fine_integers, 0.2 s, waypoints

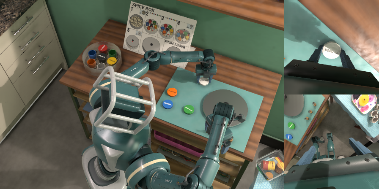R 351 -225 1132, 0 0 -100, 0 -100 0, 110. L 626 244 825, 0 0 -100, 90 -43 0, 57. Base. Camera -147 -690 2348, 22 54 -81, 90 -43 -4
35085,-22520,113183,31413,-23,8,11000,62634,24398,82468,-26538,-16807,-24,5690,0,0,0

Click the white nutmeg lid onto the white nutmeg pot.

35072,-22525,113189,31414,-23,11,11000,62720,24350,84268,-26552,-16810,-21,4694,2,-1,0
